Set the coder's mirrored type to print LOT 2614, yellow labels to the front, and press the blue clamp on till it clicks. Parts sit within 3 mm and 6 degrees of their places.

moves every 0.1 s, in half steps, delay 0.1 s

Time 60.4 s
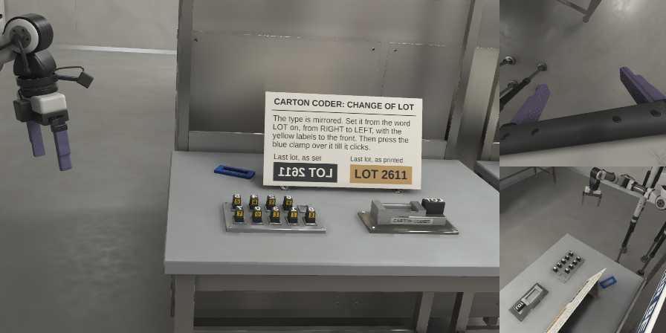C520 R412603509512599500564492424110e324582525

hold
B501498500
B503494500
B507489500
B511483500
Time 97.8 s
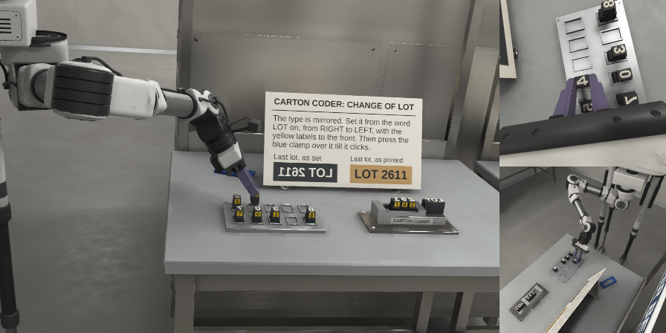C520 R510633562556583505509500400021e434561483

R568454497
R593480498
R607498496
R609500495
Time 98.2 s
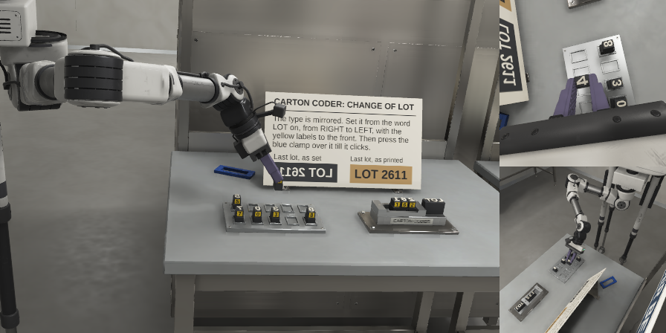C520 R528625562556583505509500400021e440558488

R608498493e553514539
R607498494e552514541
R607500496e555520546
R607502496e556524550
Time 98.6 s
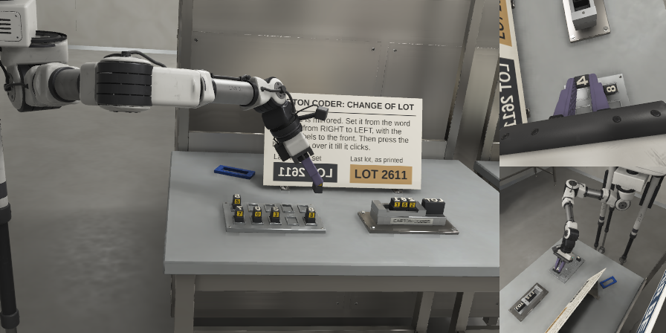C520 R548625561556583505509500400021e449560494

R608500493e553526551
R608500493499498498500e555528559
R607500494e552528564
R599500496
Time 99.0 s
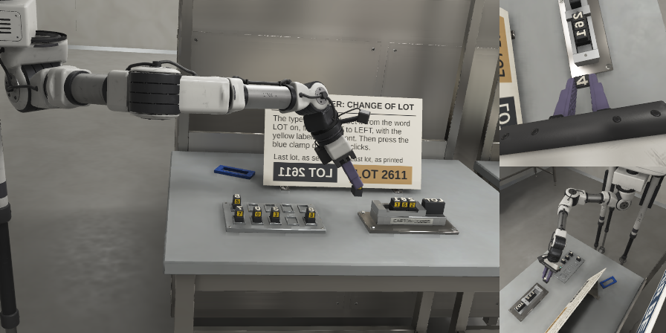C520 R570625560555583506510500401021e460566506

R578500496
R555502496
R528502496
R510500499
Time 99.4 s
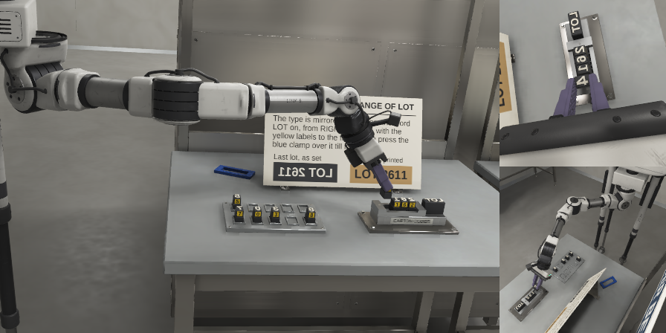C520 R585625559556583506510500401021e469571519

hold
hold
R501516498
R501532498500502500500
R502538499
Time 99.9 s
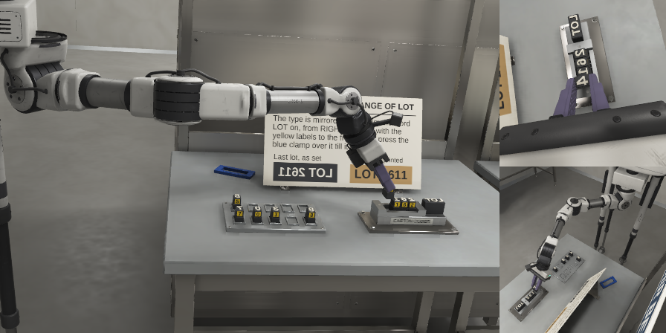C520 R585626559556583505510500401021e469572519

R502532499
R502526499e503510503
R500522500e503502503
R500514500e501500502
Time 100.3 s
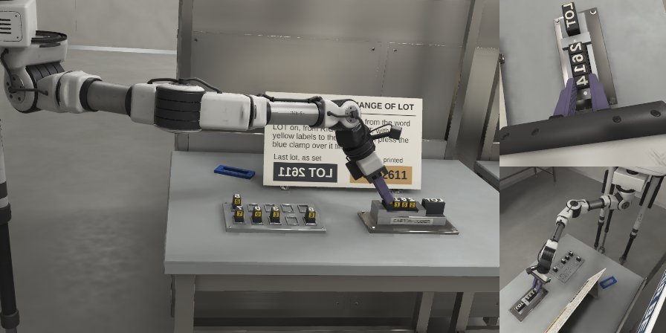C520 R586633559556583505509500400021e470576519

hold
hold
hold
R500502500501500502510
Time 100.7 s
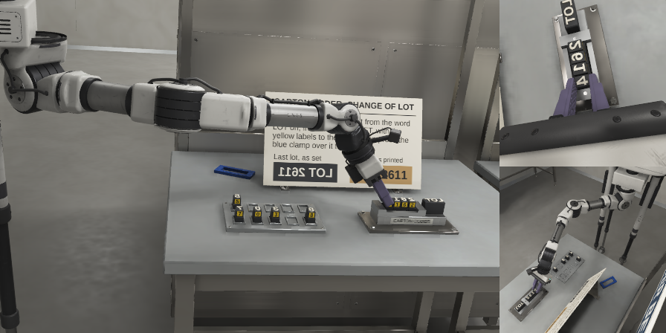C520 R586634559556582505509500400021e470575520

R500502500501500502509
hold
hold
hold
